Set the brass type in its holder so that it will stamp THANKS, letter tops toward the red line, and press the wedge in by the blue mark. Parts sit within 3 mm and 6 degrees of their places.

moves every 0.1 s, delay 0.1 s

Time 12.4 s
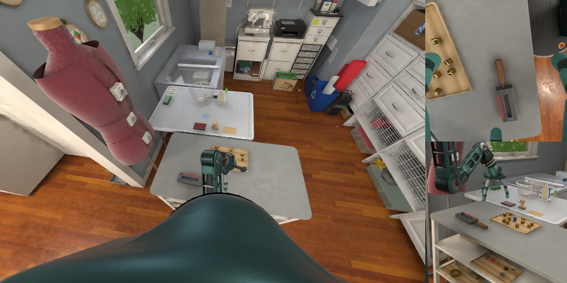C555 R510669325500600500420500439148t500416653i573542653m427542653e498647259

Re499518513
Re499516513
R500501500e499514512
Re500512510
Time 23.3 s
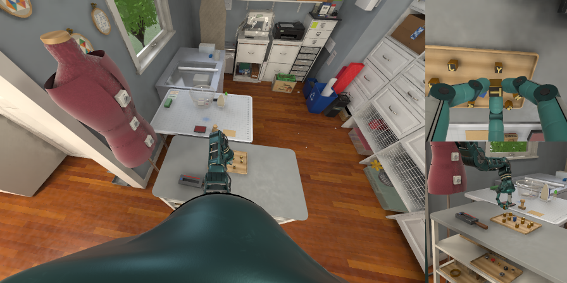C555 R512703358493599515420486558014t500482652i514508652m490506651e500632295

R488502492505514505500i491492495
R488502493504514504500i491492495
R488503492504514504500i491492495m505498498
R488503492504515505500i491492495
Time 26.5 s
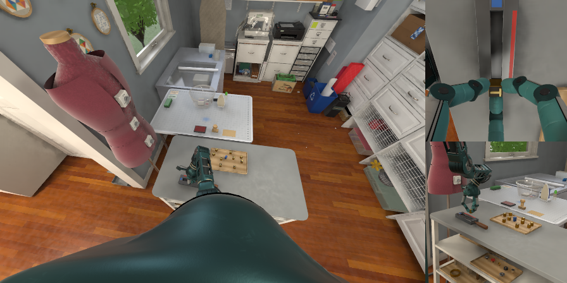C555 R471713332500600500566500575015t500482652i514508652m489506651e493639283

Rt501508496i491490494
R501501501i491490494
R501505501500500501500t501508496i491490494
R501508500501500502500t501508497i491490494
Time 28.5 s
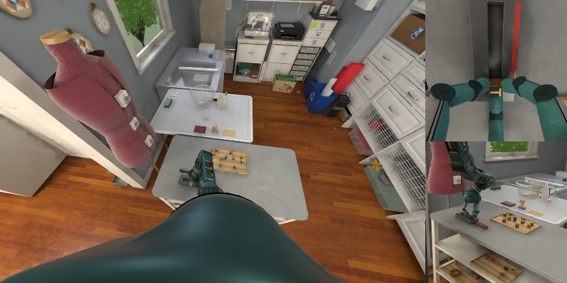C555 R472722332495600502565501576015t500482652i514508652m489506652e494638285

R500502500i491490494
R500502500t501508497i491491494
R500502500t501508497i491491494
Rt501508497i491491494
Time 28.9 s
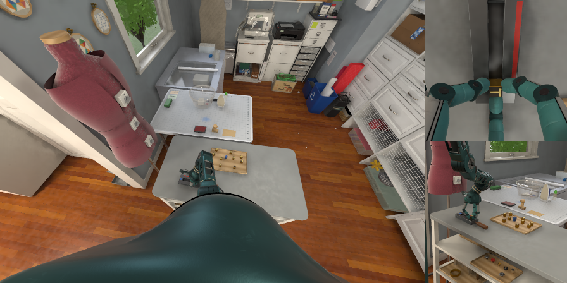C555 R472723332495600502565501576015t500482652i514508652m489506652e494637285

Rt501509496i491491494
Rt501509496i491491494
Rt501509496i491491494
Rt501509496i491491494
R501500500t501509496i491491494
Rt501509496i491491494
R501500500t501509496i491491494
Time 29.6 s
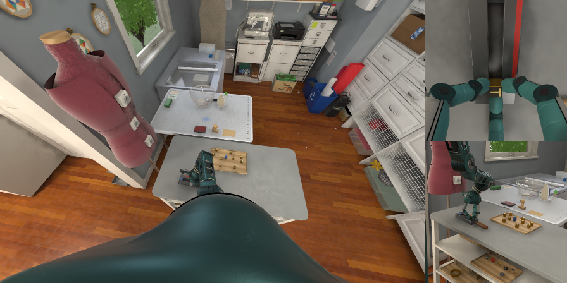C555 R473723332495600502565501576015t500482652i514508652m489506652e494637286

R501500500t501509496i491491494
Rt501509496i491491494
Rt501509496i491491494
Rt501509496i491491494
Rt501509496i491491494
Rt500505498i495495497m501499499
Rt500501500i499499500m501500500
Rt500499500i501500500m499500500
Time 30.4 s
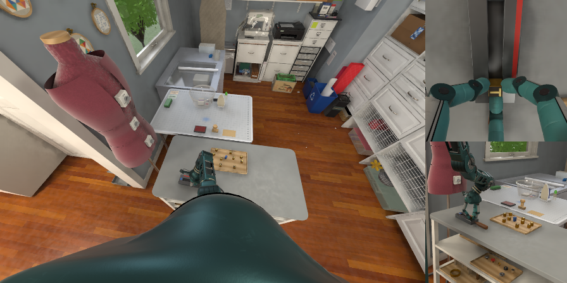C555 R473723332495600502565501576015t500482652i514508652m489506652e494637286

Rt500498500i501501500m498501500
Rt500498500i501501500m498501500
Rt500497500i502501500m497502500
Rt500492500i507504500m490506501
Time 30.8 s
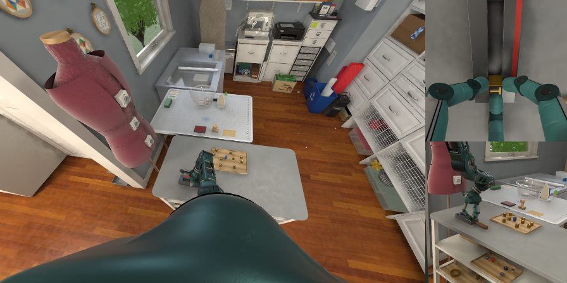C555 R473723332495600502565501576019t500479652i516509653m488507652e494637286

Rt500490500m489506501
Rt500494500m490506501
Rt500499500m492504501
Rt500502500m494504501
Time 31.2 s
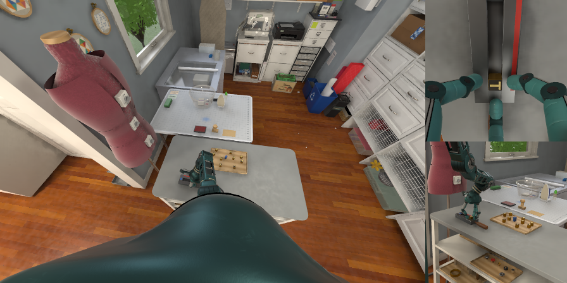C555 R473723333495600502565501576036t500470653i522513653m480512652e494637286

Rm495503501
Rm495503501
Ri501500500
R501499500
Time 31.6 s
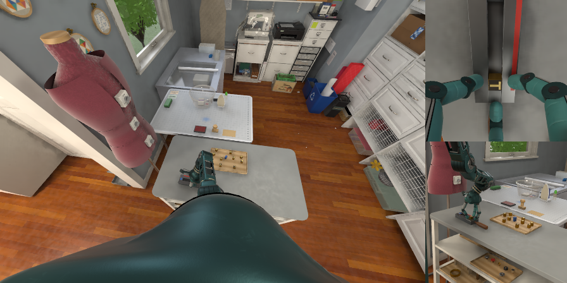C555 R473723333496600502565501576038t500472652i523513653m476514652e494637286

R501497500
R500494500m500500501
R499491500m503498500
R499488500
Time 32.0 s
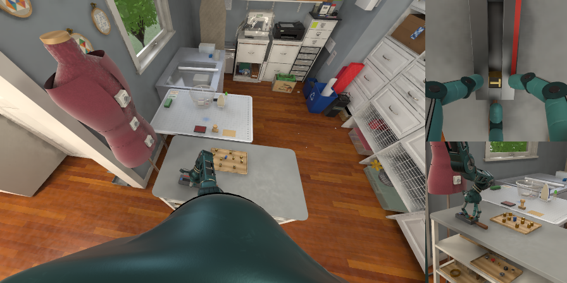C555 R473721332495600502565501576041t500472652i524514653m473516653e494638284

R500486500
R500488500
hold
hold
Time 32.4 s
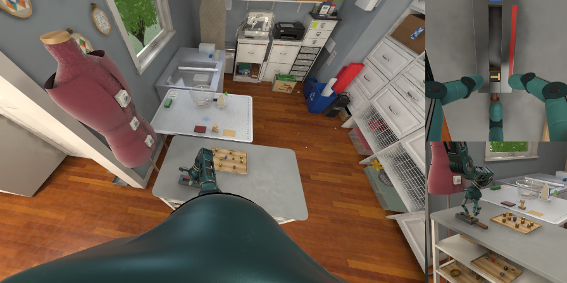C555 R473716332495600502565501576039t500472652i524514653m476514653e495639282

hold
hold
R507498504506495500500t500501500i499500500m501499500
R515496507511490500500t500504499i495497498m505497498
R517496507513488499500t500502500i498499500m502499500
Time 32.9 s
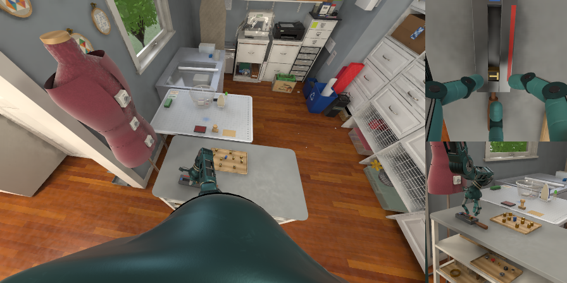C555 R474716333495600506563499578039t500473652i524514653m476514653e495640281

R517496507513487498500t500502499i497498499m503498499
R516496507511486498500t500505498i493496497m507496497
R516496507510486498500t500501500i499499500m501499500
R516497508510486497500t500504499i496498498m504497498
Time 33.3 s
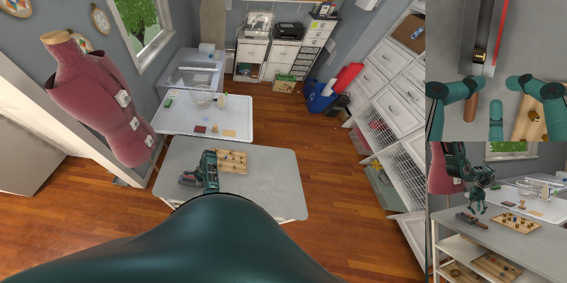C555 R481714337494597523546482587029t500476651i519511651m481511651e497642275

R516498507510486497500t500498501i504502502m497502502
R516497508510486497500
R515497508509485496500
R515497508508485496500t500499501
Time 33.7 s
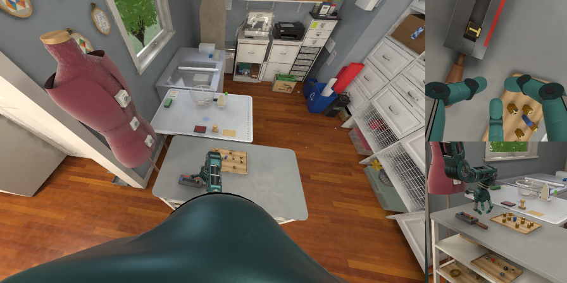C555 R488712341491593536526467591029t500477652i519511652m481511652e499643271

R515497508507485496500
R515496508507484495500
R515496507506484495500
R515497507505484495500
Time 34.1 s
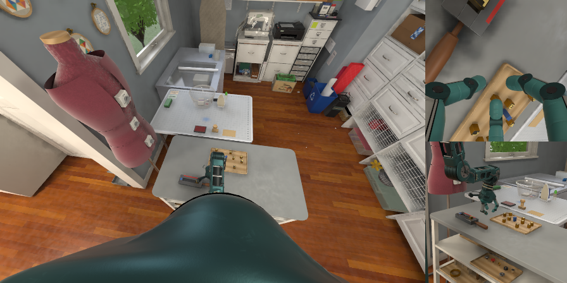C555 R495711345487589544501456590031t500476653i521512652m480512652e500644270

R515497509505484495500
R515498508504484495500
R515498508504484494500
R515497508503484494500
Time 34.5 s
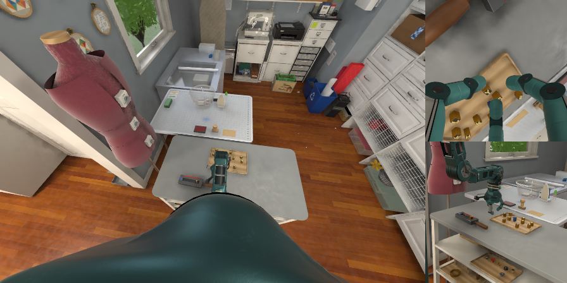C555 R501710348481587546476450584031t500476653i521512652m480512652e501643271

R515497508502484494500
R515498508502484494500
R514498508502484493500
R514498507501484493500
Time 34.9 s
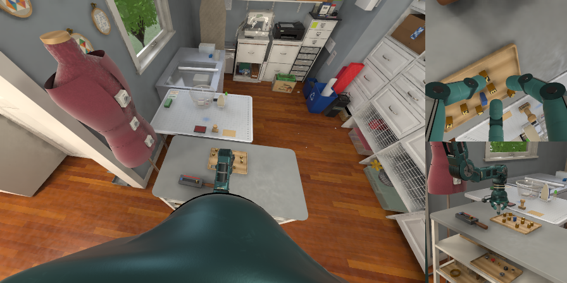C555 R508708352478587544452450573031t500476653i521512652m480512652e503642274

R514497507500484493500
R514498507499484493500
R514498508499484493500
R514498508499484493500
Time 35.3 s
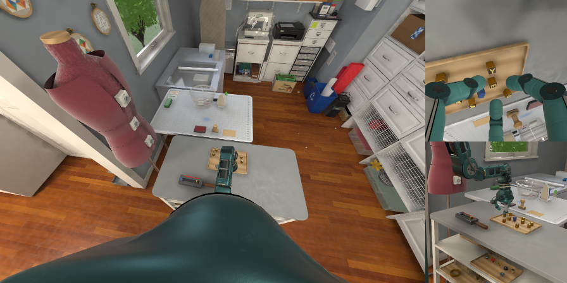C555 R514708355476589539431456557031t500476653i521512652m480512652e504641278

R513498508498484492500
R513499508497485492500
R513499509497485492500
R513498508497485492500
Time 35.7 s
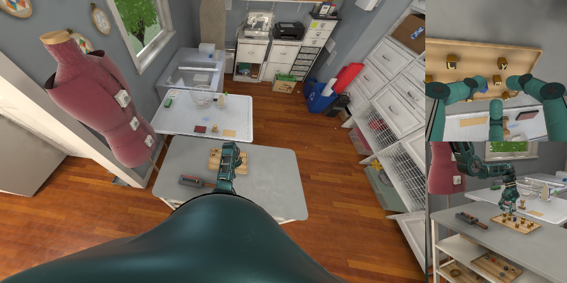C555 R520707358478593530414466540031t500476653i521512652m480512652e506638284

R513498508496485492500
R513498508495485492500
R512498508495485492500
R512499508495485492500
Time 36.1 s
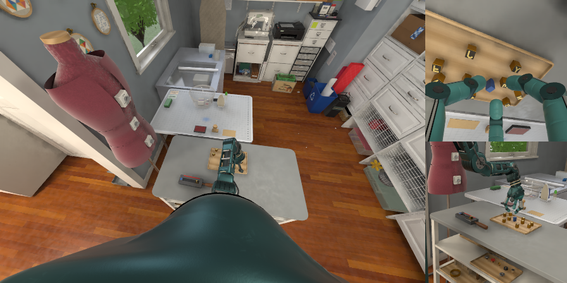C555 R527706362484597518403481517031t500476653i521512652m480512652e507634292

R512500508495486492500
R512499507494486492500
R512499507493486491500
R512499508493486491500
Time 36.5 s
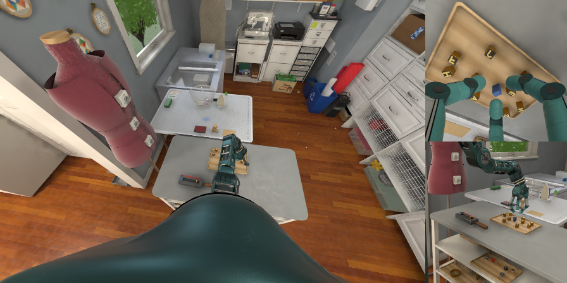C555 R532706364491599508400491499031t500476653i521512652m480512652e508630297

R510500507494487492500
R506500504497492495500
hold
R500499500500500500500
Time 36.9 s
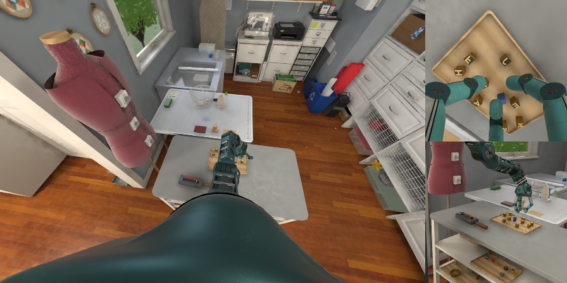C555 R536706367502600499402502481031t500476653i521512652m480512652e508624303

hold
R500500500
hold
hold
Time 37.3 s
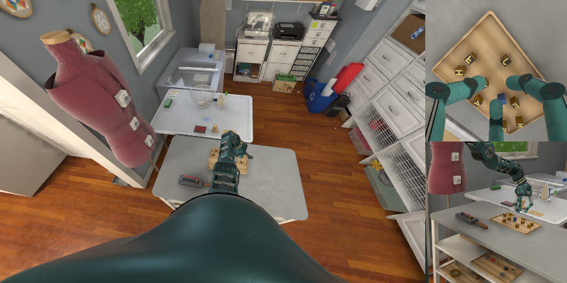C555 R536706367502600498402501481031t500476653i521512652m480512652e508624304

hold
Re500503499
Re500507498
Re499511497
R500499500e499513496
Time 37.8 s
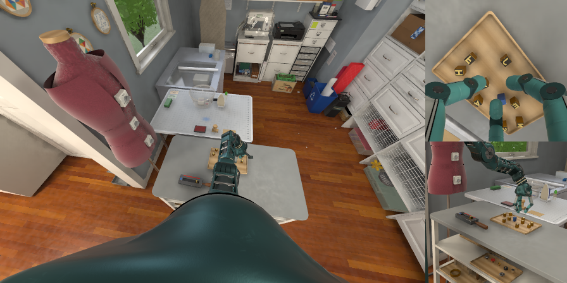C555 R536705367502600499402501481031t500476653i521512652m480512652e508625303

Re499516495
Re499517496
Re499519496
Re499520496
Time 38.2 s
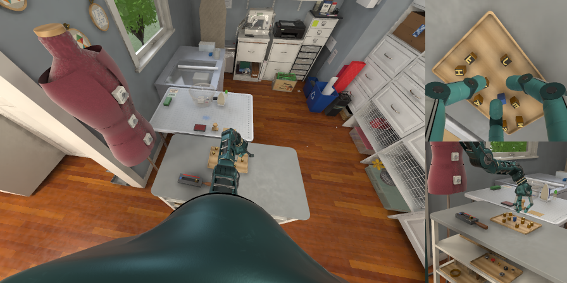C555 R536699367502600499402502481031t500476653i521512652m480512652e508628301

Re499521497
Re500521498
Re500521499
Re500521499
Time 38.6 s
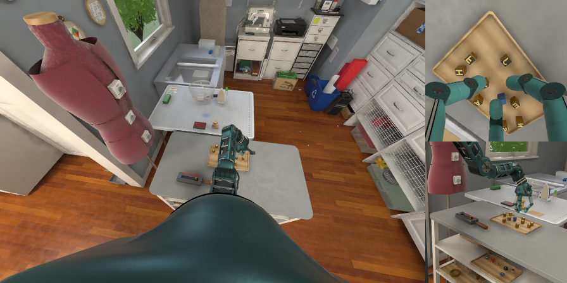C555 R536691367502600499402502481031t500476653i521512652m480512652e507629299

Re500520500
Re500519501
Re500518502
Re500518502
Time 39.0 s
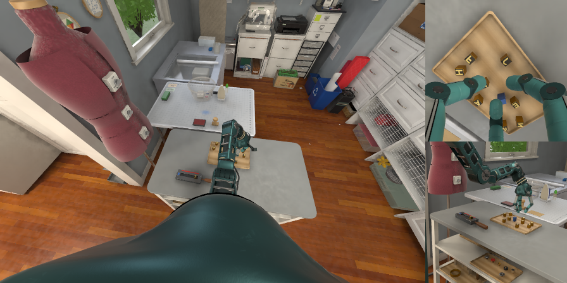C555 R536684367502600499402501481031t500476653i521512652m480512652e507628299

Re500518503
Re500518503
Re501517504
Re501517504
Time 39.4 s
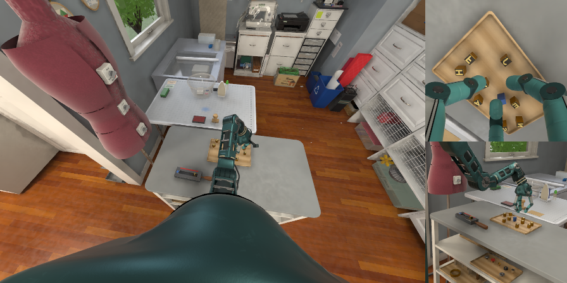C555 R536675367502600499402502481031t500476653i521512652m480512652e507628300

Re501517504
Re501517505
R500501500e501515505
Re501511504
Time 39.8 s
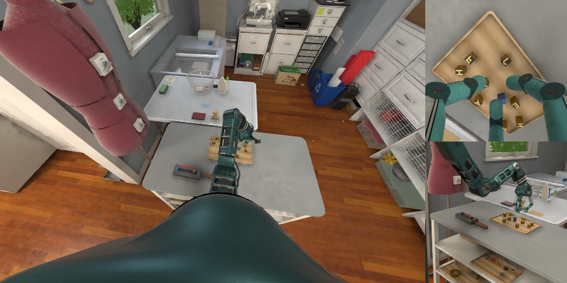C555 R536666367502600499402501481031t500476653i521512652m480512652e508626302

Re500508503
Re500506503
hold
Re500503501
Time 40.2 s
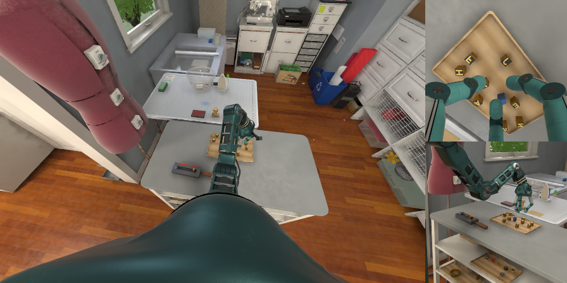C555 R536660367502600499402501481031t500476653i521512652m480512652e508625303

hold
hold
hold
hold
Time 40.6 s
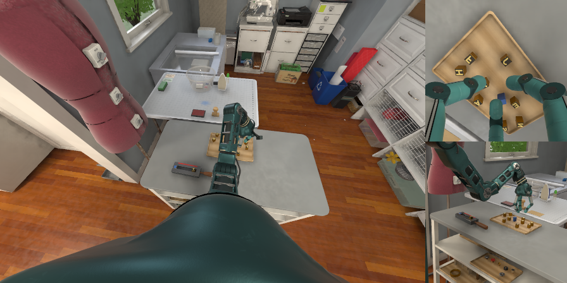C555 R536659367502600499402501481031t500476653i521512652m480512652e508625303

R506507507
R513513514
R515514518
R514514518501500501500
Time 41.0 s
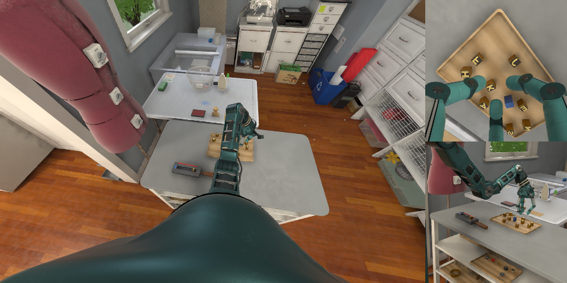C555 R540664372502600498402501481031t500476653i521512652m480512652e510621307

R513514518
R513514517
R514513517501500500500
R513513516
